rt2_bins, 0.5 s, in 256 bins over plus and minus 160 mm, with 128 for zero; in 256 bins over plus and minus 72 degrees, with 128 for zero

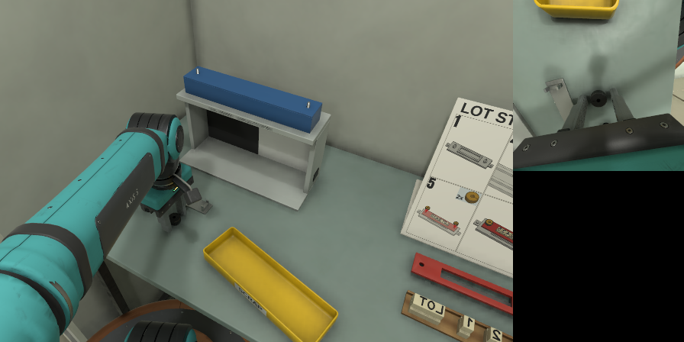R 281 63 17, 0 0 -100, -99 14 0, 42. Camera -112 -262 627, 68 24 -69, 34 -94 2

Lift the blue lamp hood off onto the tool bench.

0 128 129 146 128 128 128 158
